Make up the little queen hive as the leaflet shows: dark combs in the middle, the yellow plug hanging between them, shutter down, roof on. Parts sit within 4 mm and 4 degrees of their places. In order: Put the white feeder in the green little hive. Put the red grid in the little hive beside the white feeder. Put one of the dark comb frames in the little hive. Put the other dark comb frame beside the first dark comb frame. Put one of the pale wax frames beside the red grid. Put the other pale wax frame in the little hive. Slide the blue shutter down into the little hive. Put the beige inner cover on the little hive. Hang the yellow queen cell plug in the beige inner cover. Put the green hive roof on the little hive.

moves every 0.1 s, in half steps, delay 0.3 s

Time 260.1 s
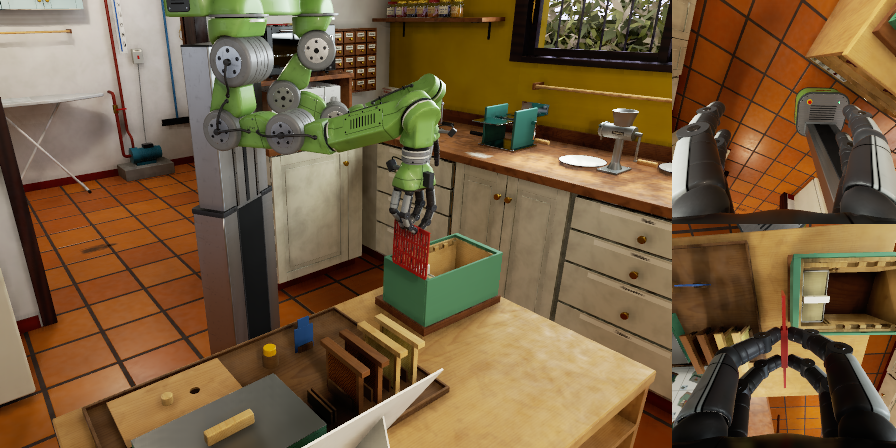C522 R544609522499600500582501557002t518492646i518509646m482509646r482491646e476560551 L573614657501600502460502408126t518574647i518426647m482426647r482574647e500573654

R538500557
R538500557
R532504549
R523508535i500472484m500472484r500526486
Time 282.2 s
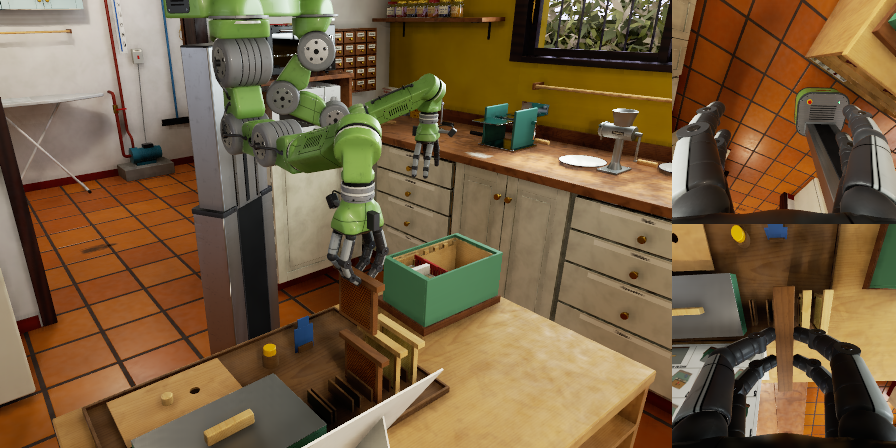C522 R513610469499600500581501559015t518485647i518516646m482516646r482485646e470562530 L573614657501600502460502408126t518574647i518426647m482426647r482574647e500572654

R544498560
R544496558
R544496558500502500500
R542496558
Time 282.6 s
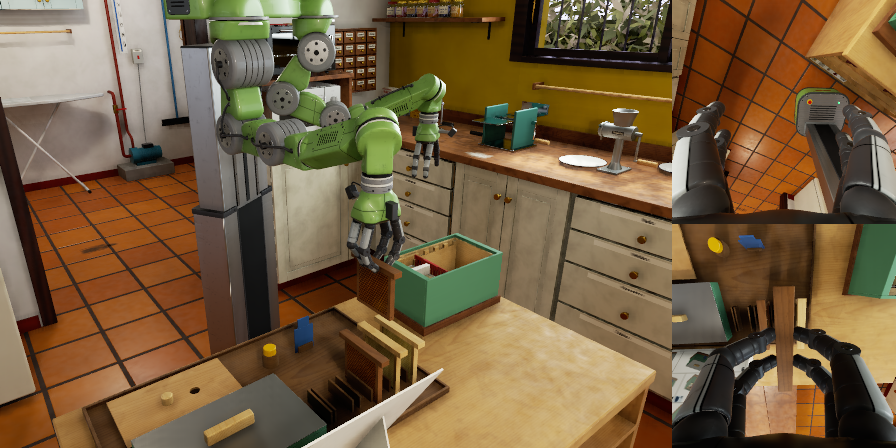C522 R521610480499600500581501559015t518485647i518516646m482516646r482485646e472564536 L573614657501600502460502408126t518574647i518426647m482426647r482574647e500572654

R542496558
R540496558
R538496557
R538496559
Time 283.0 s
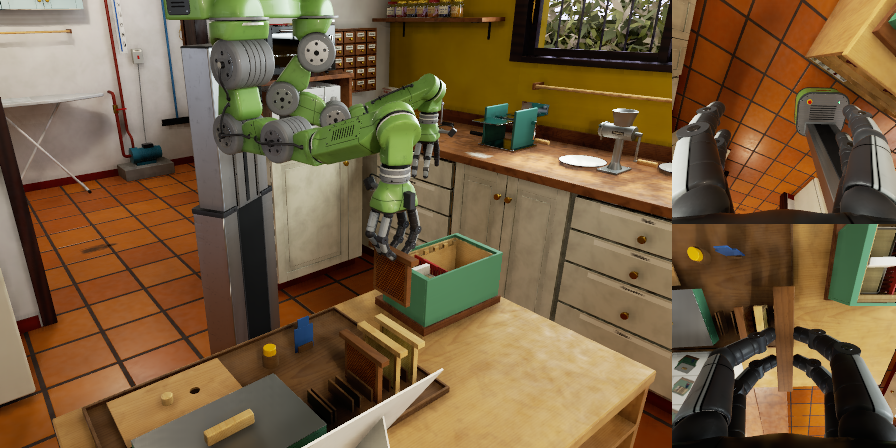C522 R530609491499600499581501558015t518485647i518516646m482516646r482485646e474563540 L573614657501600502460502408126t518574647i518426647m482426647r482574647e500572654

R540498560
R542498560
R542496558502502498500
R540494558
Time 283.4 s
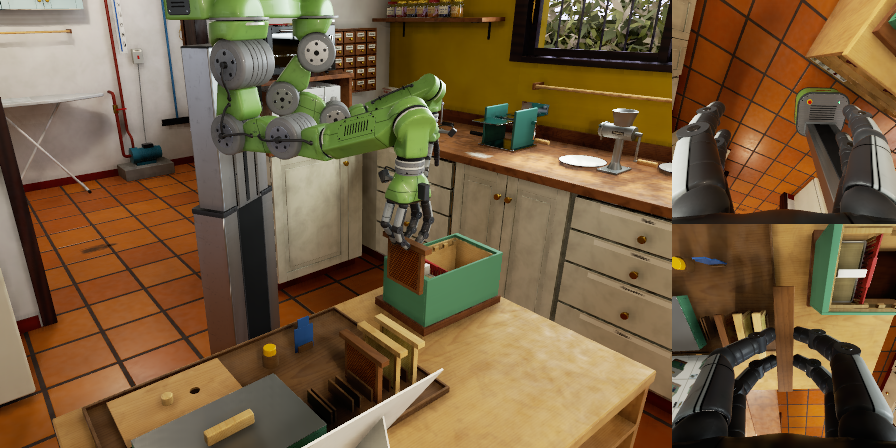C522 R539609503499600499581501558015t518485647i518516646m482516646r482485646e477561544 L573614657501600502460502408126t518574647i518426647m482426647r482574647e500572654

R540494558
R540496560
R540496558
R540496558
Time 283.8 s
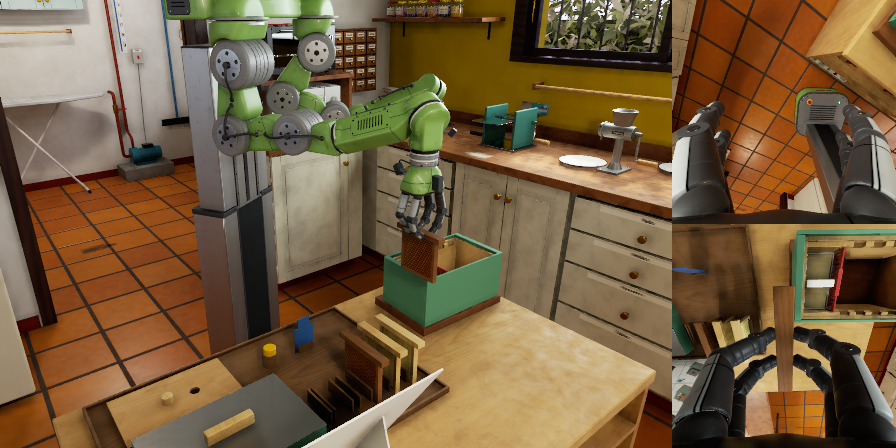C522 R548609515499600500582501558015t518485647i518516646m482516646r482485646e481560547 L573614657501600502460502408126t518574647i518426647m482426647r482574647e500572654

R540496558500502500500
R540496558
R540498558
R540498560
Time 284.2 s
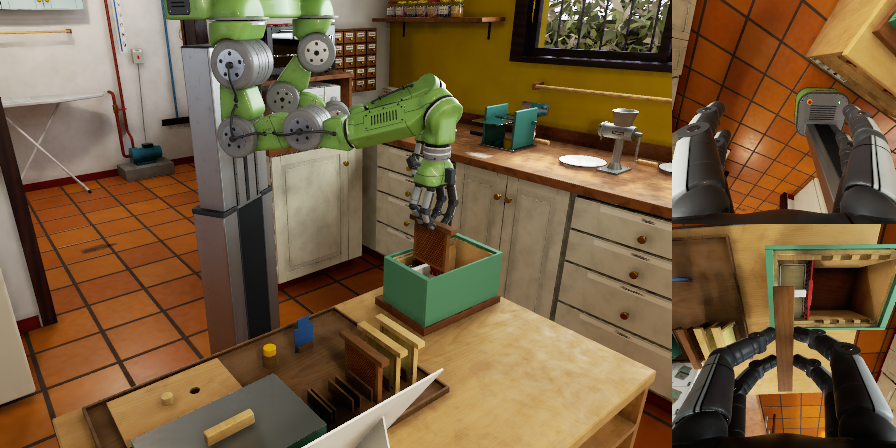C522 R558608528499600500582501557015t518485647i518516646m482516646r482485646e486558550 L573614657501600502460502408126t518574647i518426647m482426647r482574647e500572654

R540498560
R538498561
R538496559
R540498558
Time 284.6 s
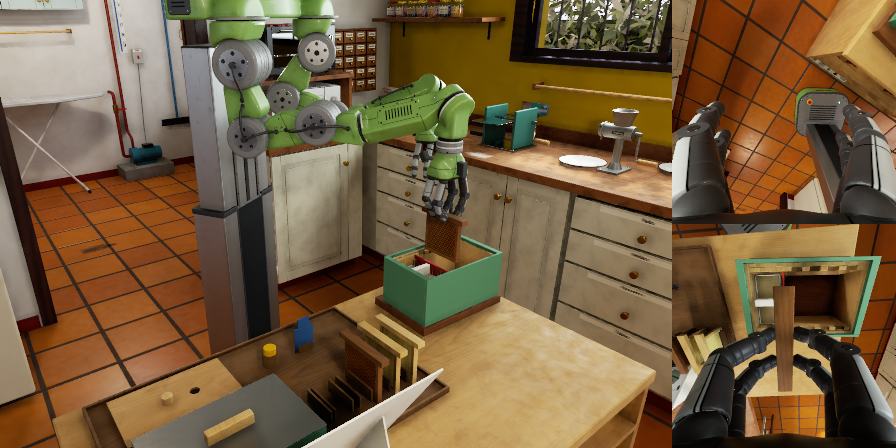C522 R566608538499600500582501557015t518485647i518516646m482516646r482485646e493556554 L573614657501600502460502408126t518574647i518426647m482426647r482574647e500572654

R540498554500502498500i500485493m500487495
R536500549
R527508537
R515518523
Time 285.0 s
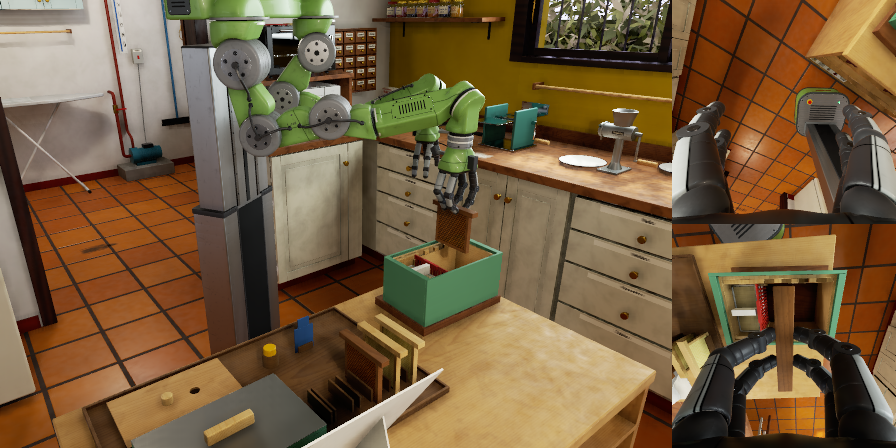C522 R574608550499600500583501556015t518485647i518516646m482516646r482485646e500553558 L573614657501600502460502408126t518574647i518426647m482426647r482574647e500572654

R506524510
R500520502
hold
hold
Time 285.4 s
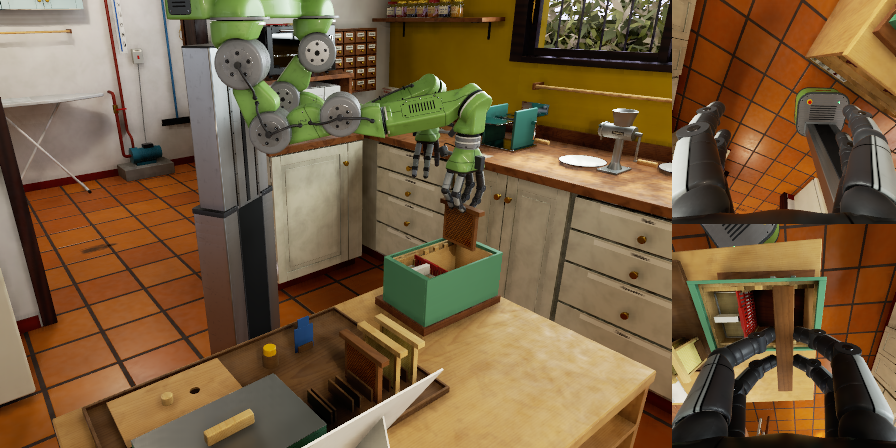C522 R579611556499600500583501556015t518485647i518516646m482516646r482485646e504553560 L574614657501600502460502408126t518574647i518426647m482426647r482574647e500572654

R498498500
hold
hold
hold
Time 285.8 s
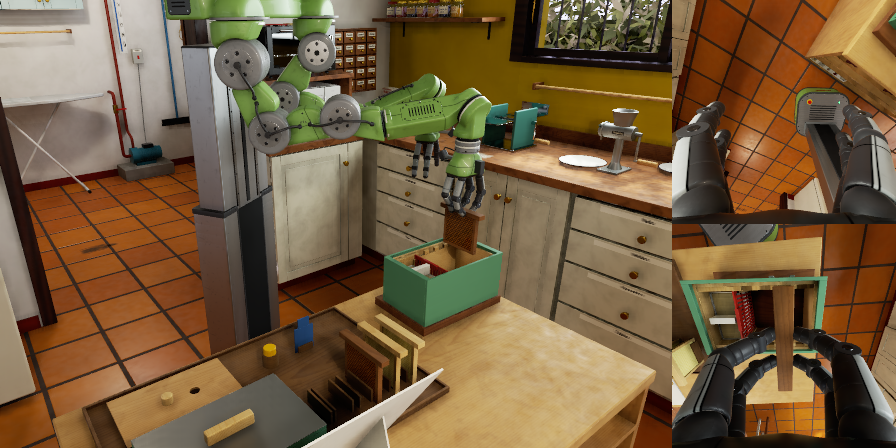C522 R579613556499600500583501556015t518485647i518516646m482516646r482485646e504554560 L573614657501600502460502408126t518574647i518426647m482426647r482574647e500572654

hold
hold
R496498498
R494498498
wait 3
R498502498
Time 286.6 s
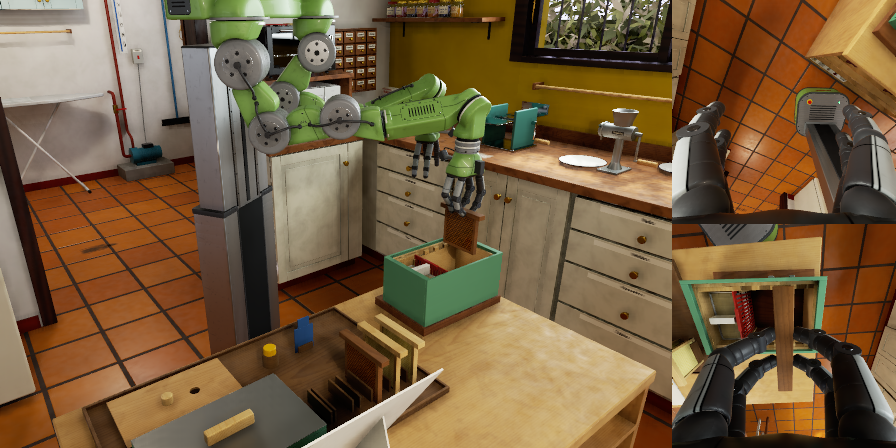C522 R579613556499600500583501556015t518485647i518516646m482516646r482485646e504554560 L573614657501600502460502408126t518574647i518426647m482426647r482574647e500572654

R498508498e504510498
R496514498
R496518498
R496522498500498500500
R498528498
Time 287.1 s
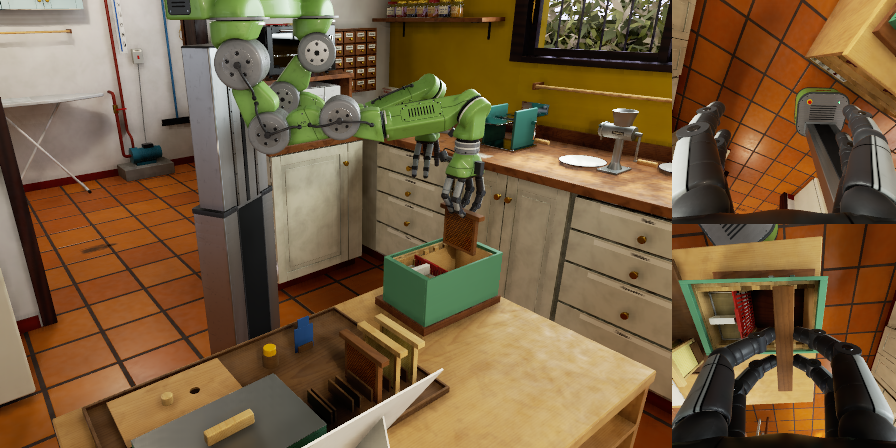C522 R579614556500600500583501556015t518485647i518516646m482516646r482485646e504556560 L573614657501600502460502408126t518574647i518426647m482426647r482574647e500572654

R498532498
R498532498
R496532500
R496530500
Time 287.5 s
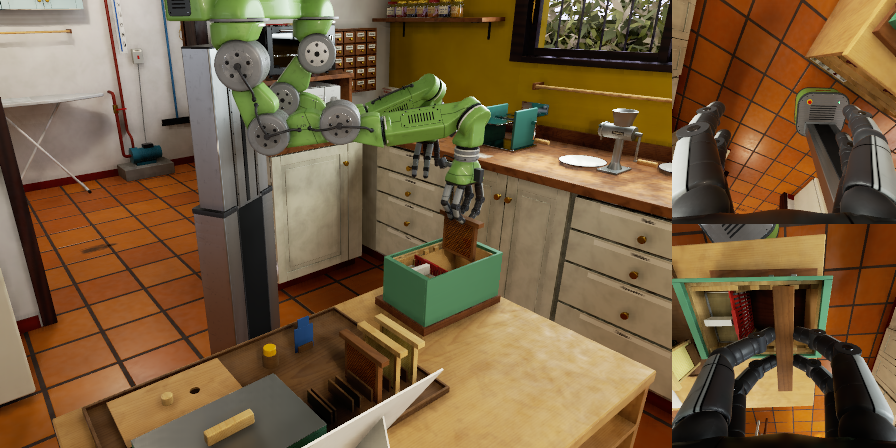C522 R579620555499600500582501557015t518485647i518516646m482516646r482485646e504558560 L573614657501600502460502408126t518574647i518426647m482426647r482574647e500572654

R496528500
R496528500
R496530500
R498530500
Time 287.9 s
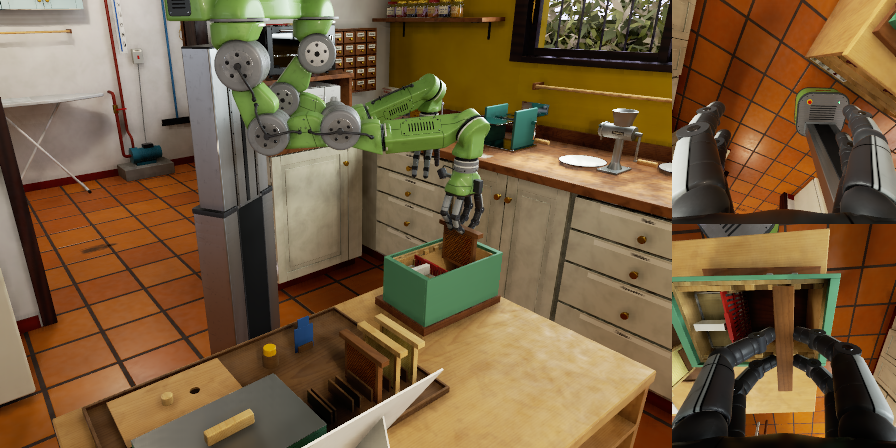C522 R579626555499600500582501557015t518485647i518516646m482516646r482485646e504561560 L573614657501600502460502408126t518574647i518426647m482426647r482574647e500572654

R498530500
R498530500
R496526500
R498520500
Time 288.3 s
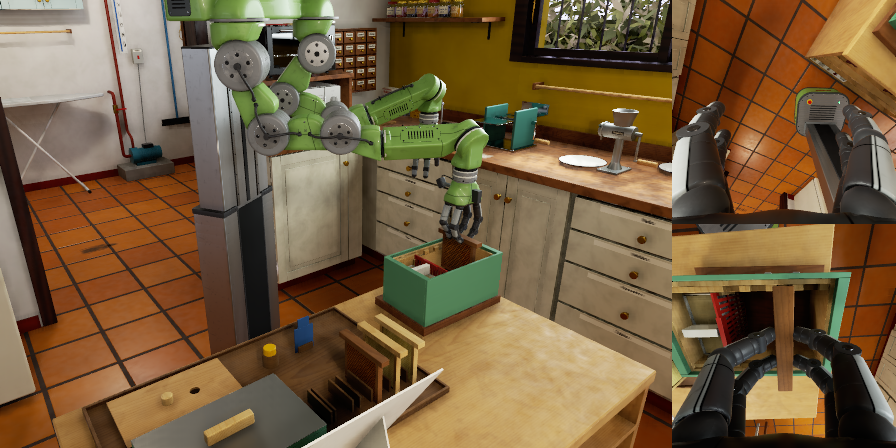C522 R579633555499600500582501557015t518485647i518516646m482516646r482485646e504564560 L573614657501600502460502408126t518574647i518426647m482426647r482574647e500572654

R496516498
R496512498
R496506498
hold
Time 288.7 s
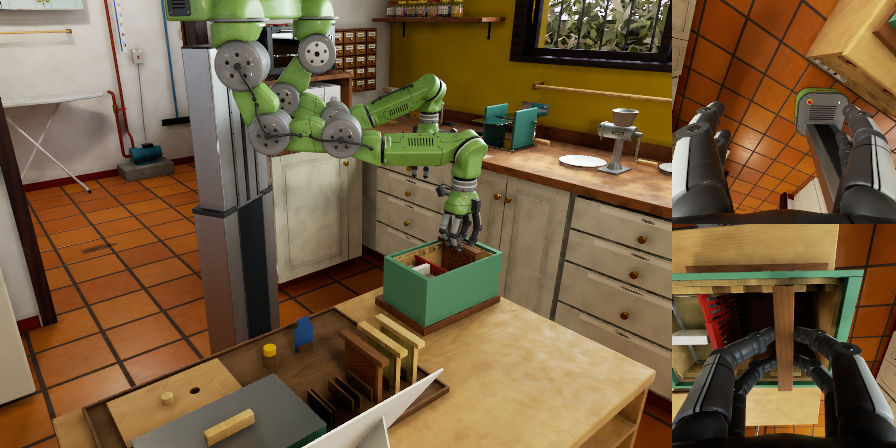C522 R579638556499600500582501557015t518485647i518516646m482516646r482485646e505566560 L573614657501600502460502408126t518574647i518426647m482426647r482574647e500572654

hold
Ri500486495r500514494
hold
hold
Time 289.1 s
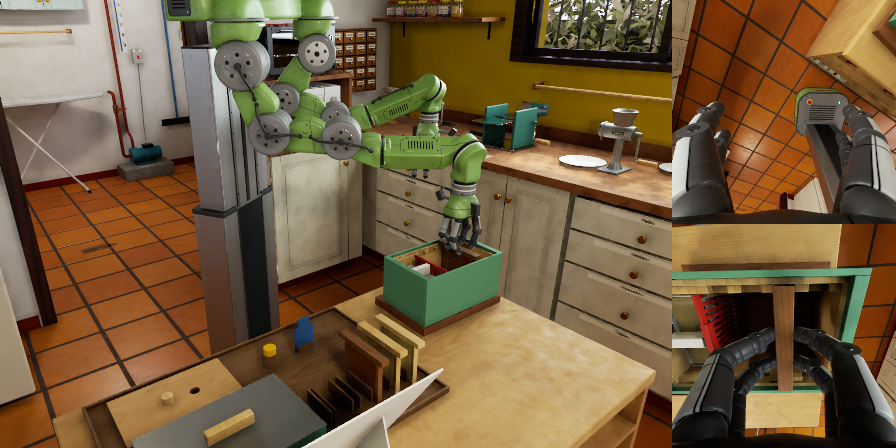C522 R579640555499600500582501557015t518485647i518516646m482516646r482485646e505567560 L573614657501600502460502408126t518574647i518426647m482426647r482574647e500572654

hold
R498500500
hold
R496500502
R496500502
R496502502
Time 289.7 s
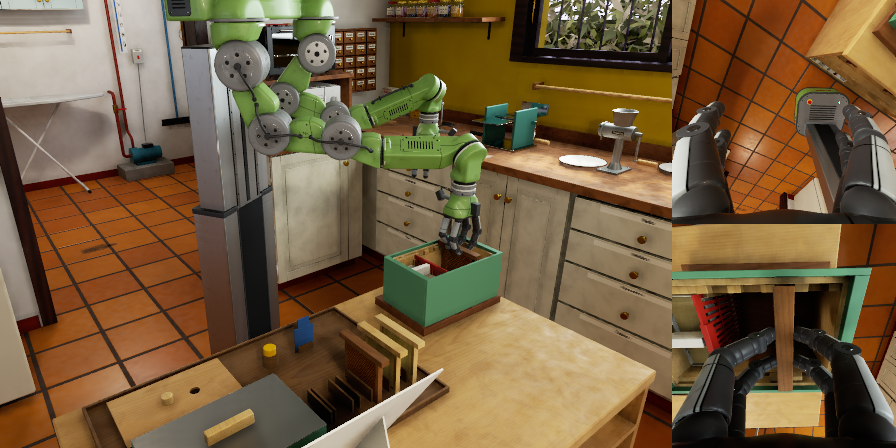C522 R579640555499600500582501557015t518486647i518516646m482516646r482485646e505567560 L573614657501600502460502408126t518574647i518426647m482426647r482574647e500572654

R498504500
hold
R496502498
R496502498
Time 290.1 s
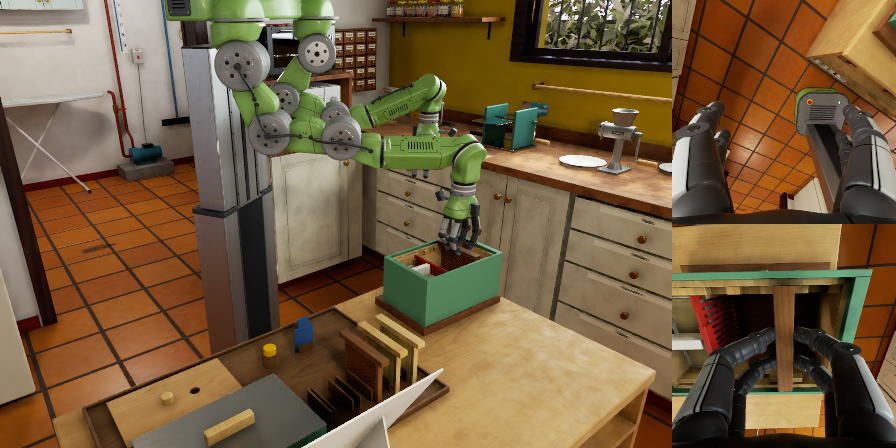C522 R579640556499600500582501557015t518486647i518516646m482516646r482485646e505567560 L573614657501600502460502408126t518574647i518426647m482426647r482574647e500572654

R496504498
hold
R496502498
R498504500
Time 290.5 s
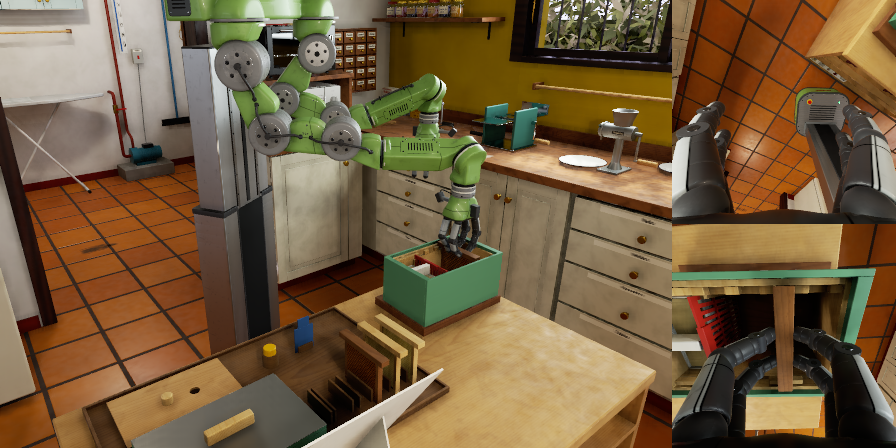C522 R579641556499600500582501557015t518486647i518516646m482516646r482485646e505567560 L573614657501600502460502408126t518574647i518426647m482426647r482574647e500572654

R498504500
R498504500
R498502500
R496502500
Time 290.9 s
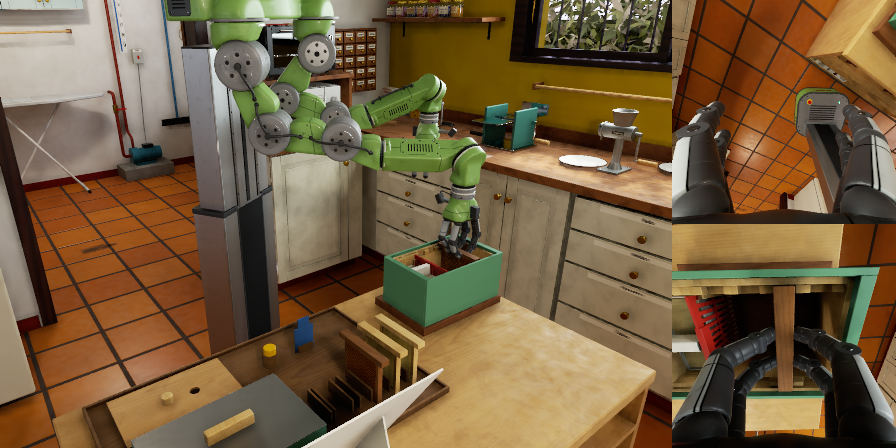C522 R579642556499600500582501557015t518486646i518517646m482516646r482485646e505568560 L573614657501600502460502408126t518574647i518426647m482426647r482574647e500572654

R496502500
R496502500
R498502500
R498502498
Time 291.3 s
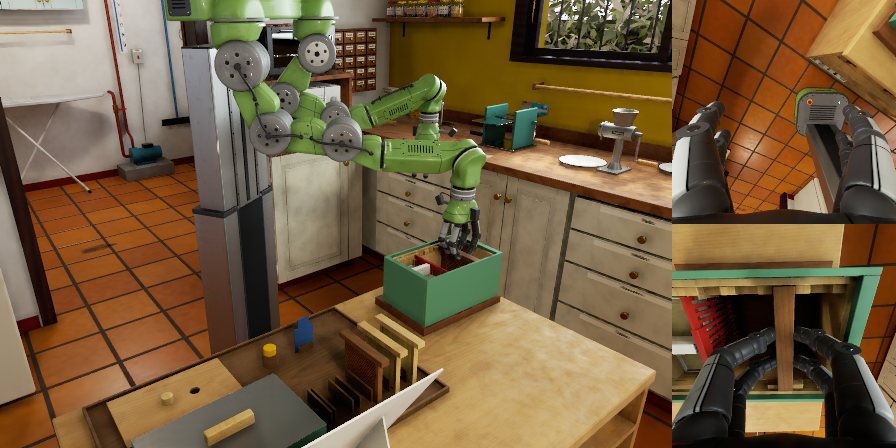C522 R579643556499600500582501557015t518486647i518516646m482516646r482485646e505568560 L573614657501600502460502408126t518574647i518426647m482426647r482574647e500572654

R498502498
R496502500
R498498500
R496498500
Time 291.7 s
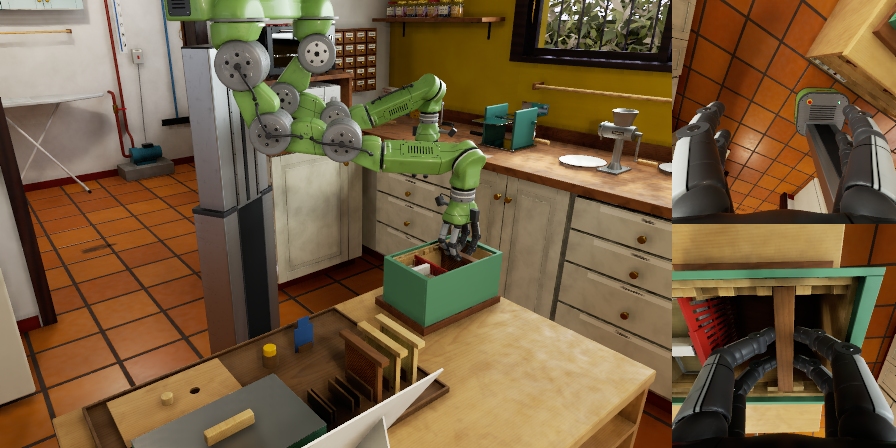C522 R579644556499600500582501557015t518486646i518516646m482516646r482485646e505568560 L573614657501600502460502408126t518574647i518426647m482426647r482574647e500572654

hold
hold
hold
hold
Rt500509496i500487495m500488496r500513494
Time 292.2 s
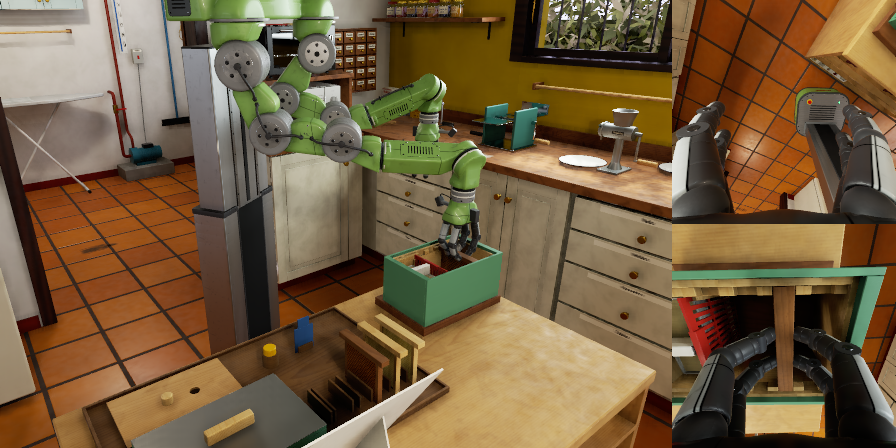C522 R579644556499600500582501557016t518485647i518517646m482517646r482485646e505568560 L573614657501600502460502408126t518574647i518426647m482426647r482574647e500572654

Rt500504499i500494498m500495499r500506498
Rt500499500i500501500m500501500r500499500
Rt500499500
Rt500498500i500501500m500501500r500499500
Rt500498500i500502500m500502500r500498500
Rt500497500i500503500m500503500r500497500
hold
Rt500497500i500501500m500501500r500498500
hold
Rr500499500
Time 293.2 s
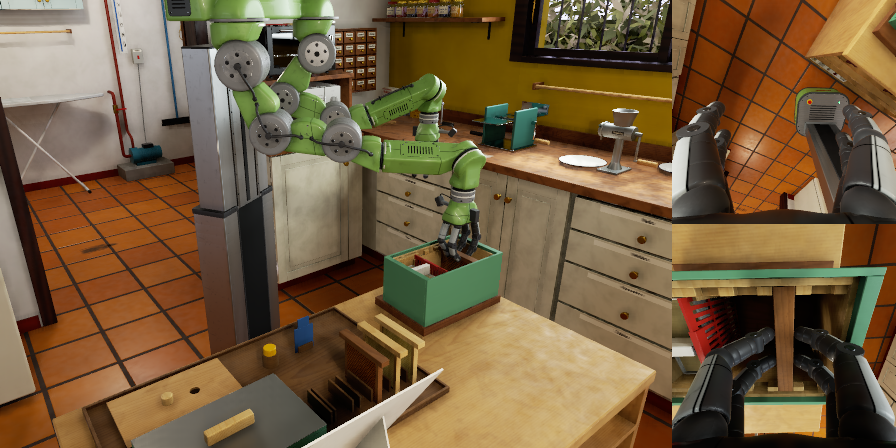C522 R579644556499600500582501557024t518481647i518521646m482520646r482481646e505568560 L573614657501600502460502408126t518574647i518426647m482426647r482574647e500572654

Rr500499500
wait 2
R498488500
R496478500
R496464500
R496456498
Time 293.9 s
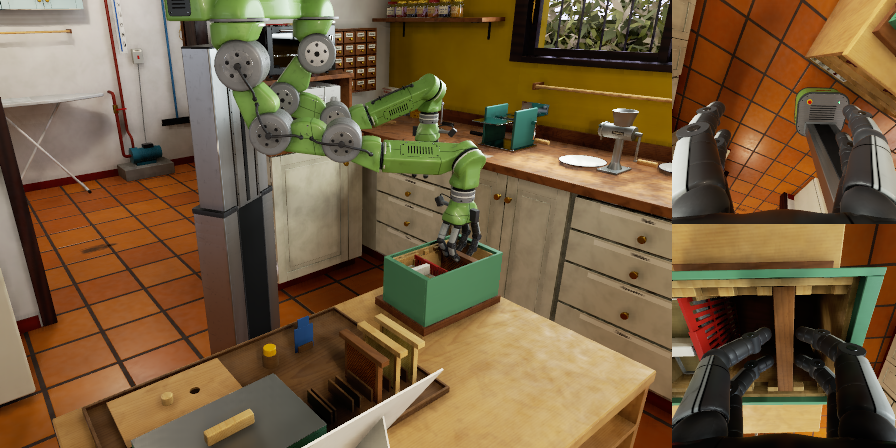C522 R579643556499600500582501557026t518479647i518521646m482521646r482479646e505568560 L573614657501600502460502408126t518574647i518426647m482426647r482574647e500572654

R494448494
R489450486
R477464469
R464486451
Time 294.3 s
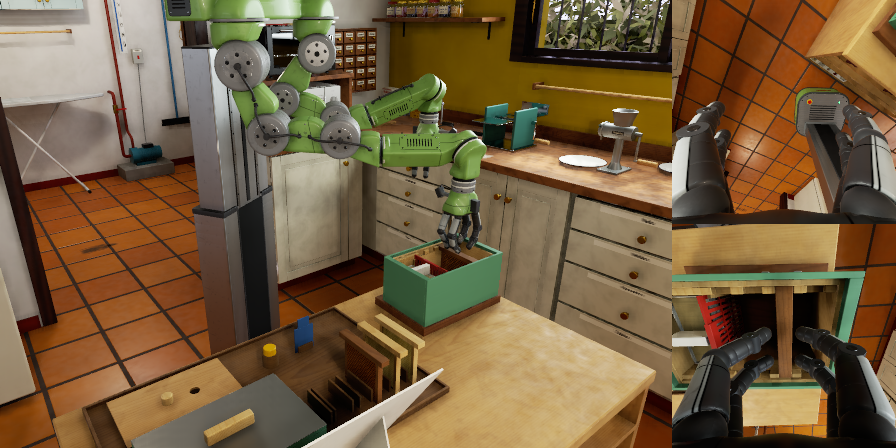C522 R578635555500600500582500557026t518479647i518521646m482521646r482479646e503565560 L573614657501600502460502408126t518574647i518426647m482426647r482574647e500572654

R456498440
R456502436
R456504438500498500500
R456502440
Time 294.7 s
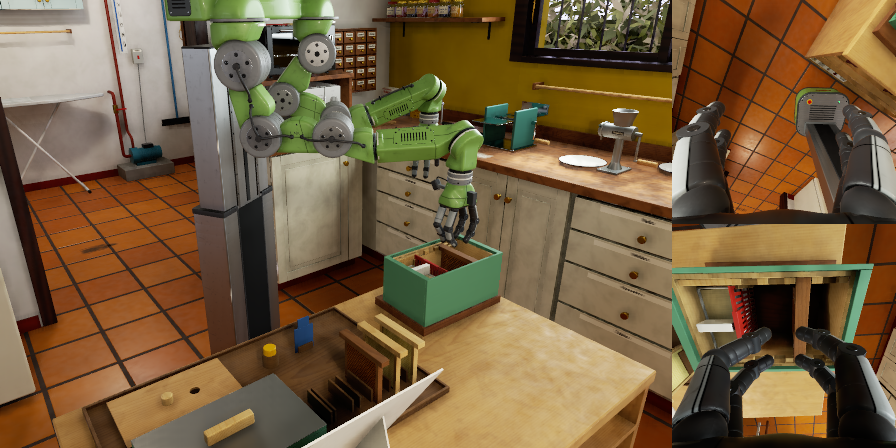C522 R573631547500600500582500557026t518479647i518521646m482521646r482479646e498565557 L573614657501600502460502408126t518574647i518426647m482426647r482574647e500572654

R454502442
R456502440
R456504440
R456502440
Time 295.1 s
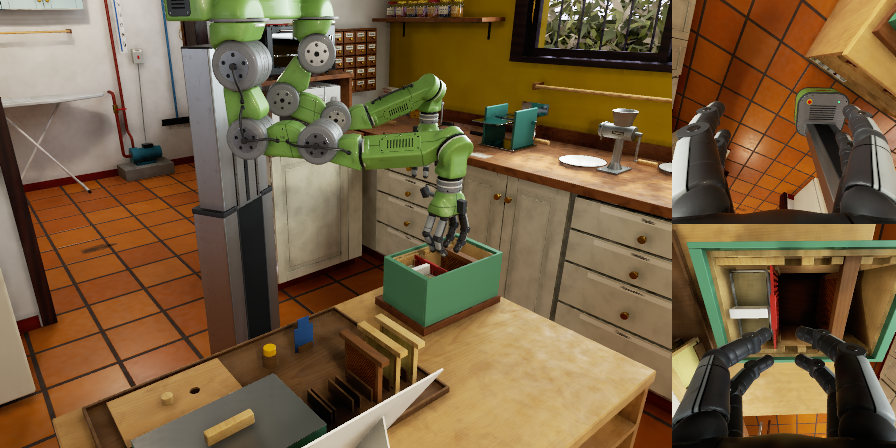C522 R564631535500600500582500558026t518479647i518521646m482521646r482479646e490568553 L573614657501600502460502408126t518574647i518426647m482426647r482574647e500572654

R456502440
R458502442
R458504442500498502500
R458502442
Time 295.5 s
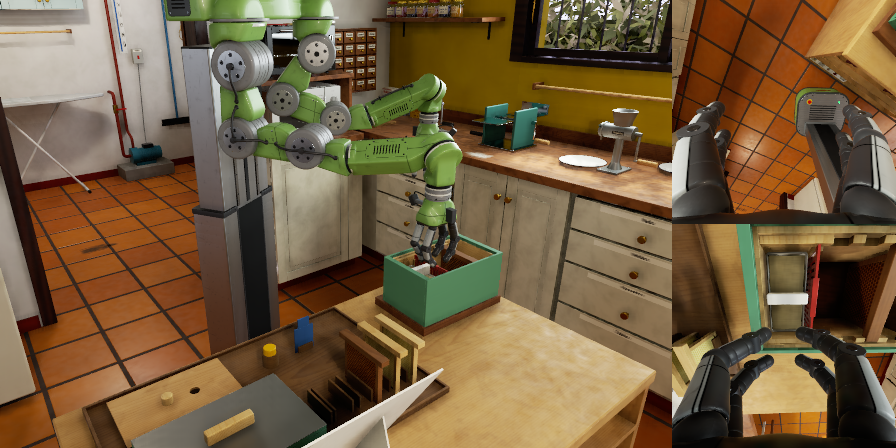C522 R555632523500600500582500558026t518479647i518521646m482521646r482479646e484570549 L573614657501600502460502408126t518574647i518426647m482426647r482574647e500572654

R458500440
R456498440
R456500440
R456502442
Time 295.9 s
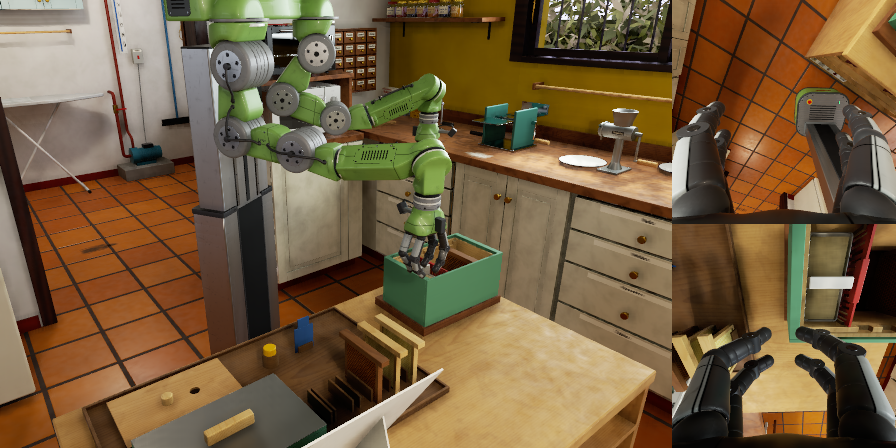C522 R547633511499600501581500558026t518479647i518521646m482521646r482479646e480571546 L573614657501600502460502408126t518574647i518426647m482426647r482574647e500572654

R454504442
R454504442498498500500
R456502440
R456502440e491510480
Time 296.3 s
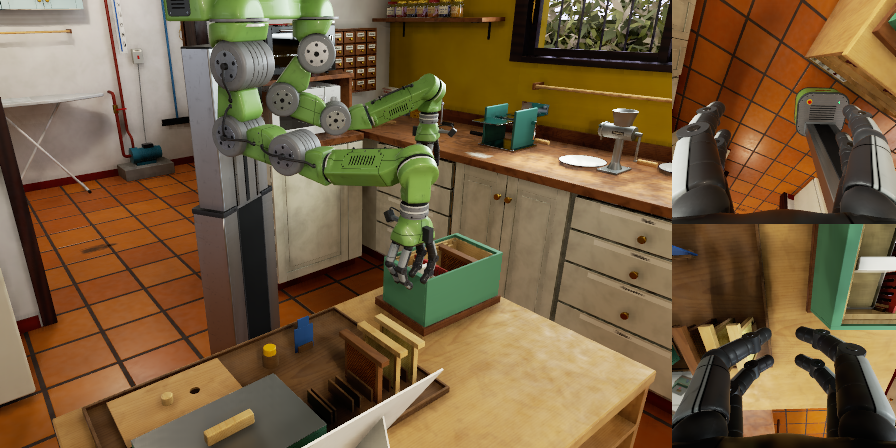C522 R538633498499600501581500558026t518479647i518521646m482521646r482479646e477572543 L573614657501600502460502408126t518574647i518426647m482426647r482574647e500572654

R456500440e491510478 Le502500500
R454504442
R456502442
R456500444
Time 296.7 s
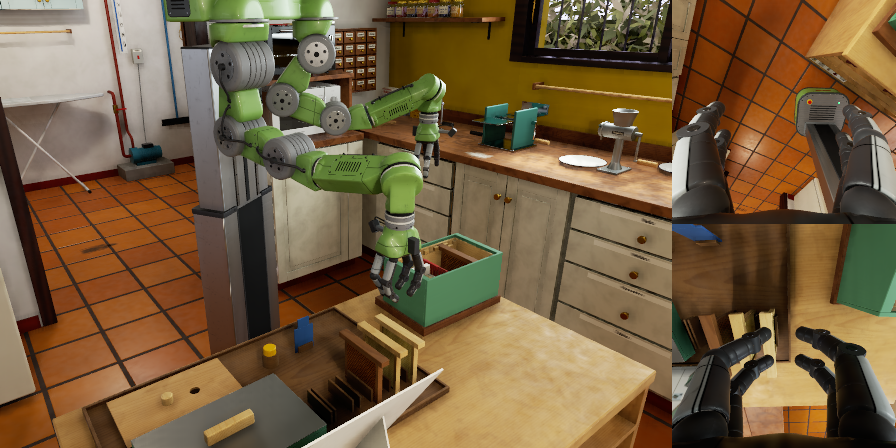C522 R528634485500600500581500559026t518479647i518521646m482521646r482479646e474573539 L573614657501600502460502408126t518574647i518426647m482426647r482574647e500573654

R456500442
R456504442
R458514444
R464524451
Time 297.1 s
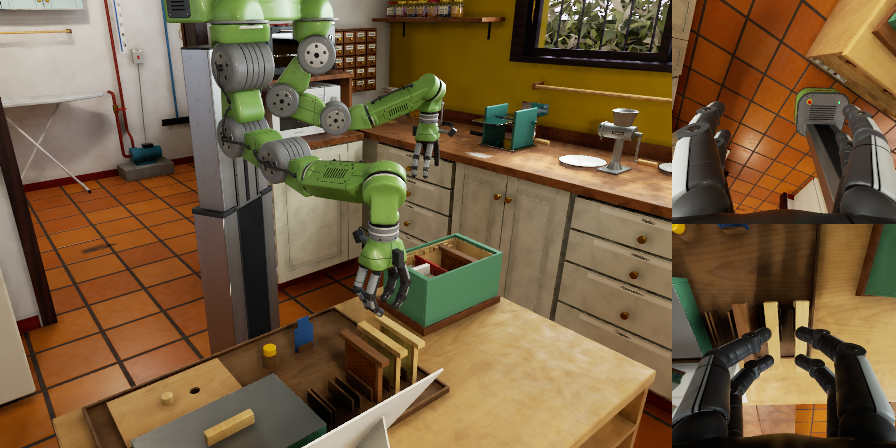C522 R520634474500600500581500559026t518479647i518521646m482521646r482479646e472574534 L573614657501600502460502408126t518574647i518426647m482426647r482574647e500572654

R473532465
R481532477498498500500
R488528490
R496522498
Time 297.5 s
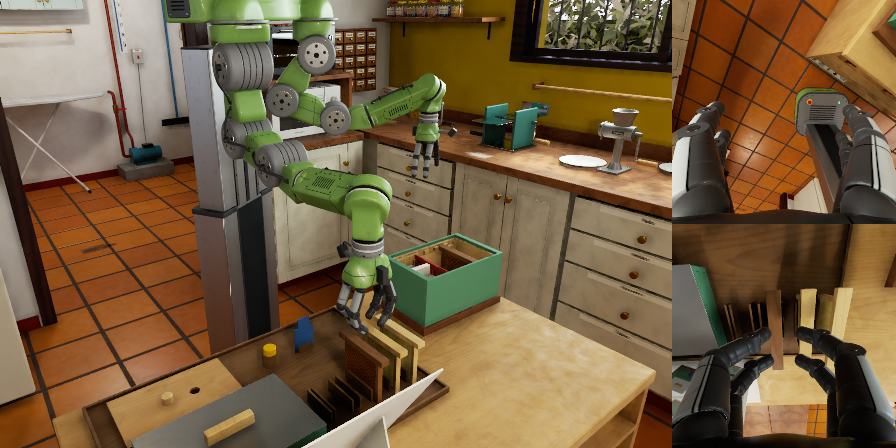C522 R513639464500600501581500559026t518479647i518521646m482521646r482479646e471575528 L573614657501600502460502408126t518574647i518426647m482426647r482574647e500572654

R498512502
R500504502
hold
hold
